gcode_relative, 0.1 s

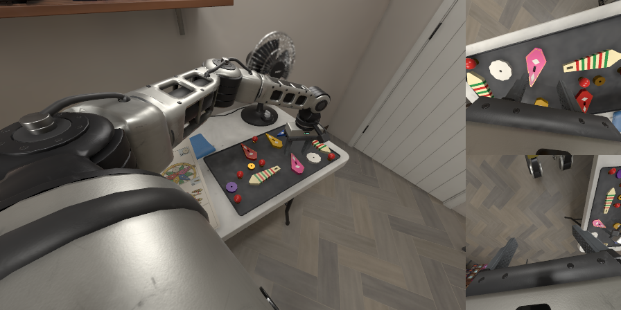R 384 -121 1138, 0 0 -100, 0 100 0, 110. L 565 241 826, 0 0 -100, -80 61 1, 57. Base. Head 49 46. Camera 93 60 1268, 46 52 -72, 75 -66 0

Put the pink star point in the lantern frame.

T2 G91 G1 X4.8 Y-5.4 Z-11.2
